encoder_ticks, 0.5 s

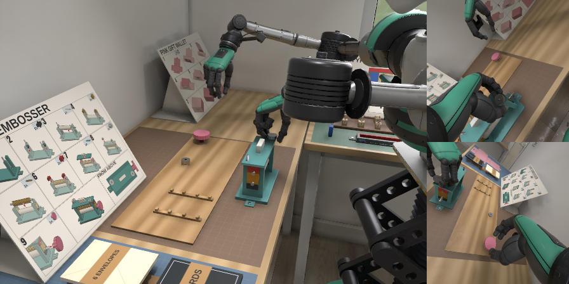R joints 69 66 -44 86 103 -78 -47, 552 -340 914, 0 1 -100, 50 87 1, 28, tips 15 25 124, 23 69 126, 6 68 126, -10 40 66, -21 39 60. L joints 108 14 -100 117 55 -68 78, 393 -132 863, -1 -1 -100, -81 58 0, 29, tips 15 -25 125, 24 -69 125, 6 -68 125, -10 -40 66, -21 -39 60. Torso joints 181. Base. Camera 459 859 1295, 9 -90 -42, -99 -10 1
2834,2804,1545,3023,3225,1158,1512,28,15,25,124,23,69,126,6,68,126,-10,40,66,-21,39,60,3275,2207,907,3380,2670,1280,2934,29,15,-25,125,24,-69,125,6,-68,125,-10,-40,66,-21,-39,60,181,0,0,2048

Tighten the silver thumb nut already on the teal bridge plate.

2833,2804,1544,3023,3225,1159,1511,28,14,24,124,23,69,126,6,68,126,-10,40,66,-21,39,60,3206,1962,963,3165,2748,797,3532,28,15,-25,125,24,-69,125,6,-68,125,-10,-40,66,-21,-39,60,181,0,0,2048
